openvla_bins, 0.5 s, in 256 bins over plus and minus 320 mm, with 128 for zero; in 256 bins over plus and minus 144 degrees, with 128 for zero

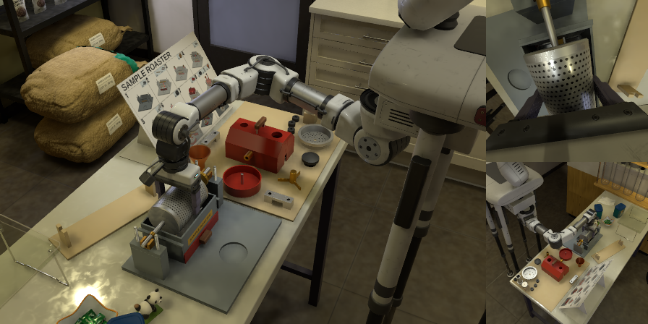R -159 101 1209, 0 79 62, -90 -27 35, 88. Base. Camera 947, 0 -79 -62

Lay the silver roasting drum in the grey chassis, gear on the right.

128 131 130 128 128 128 246 128 128 128
